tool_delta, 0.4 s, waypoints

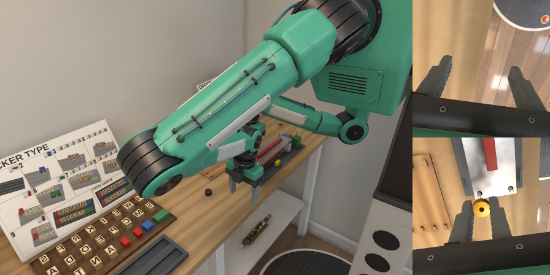R 136 569 904, 0 100 0, 74 0 -67, 21. L 91 603 688, -1 100 0, 74 0 -67, 73. Base. Camera 694, -2 49 87, 100 5 0

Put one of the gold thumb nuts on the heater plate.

R502500500500500500490 L500500500 B500500500
